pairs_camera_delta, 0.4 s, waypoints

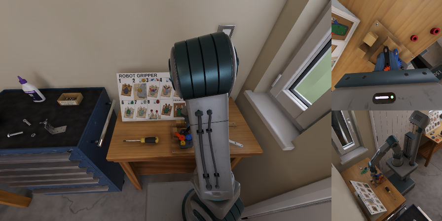R 132 90 734, -1 69 73, 75 49 -45, 12. Base. Camera 682, 0 -68 -73

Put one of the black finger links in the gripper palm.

position x=-2 y=+1 z=-1 rotation rx=-0.4 ry=+1.0 rz=+1.0 grip=-12 | base forward=+0 left=+0 turn_left=+0.0
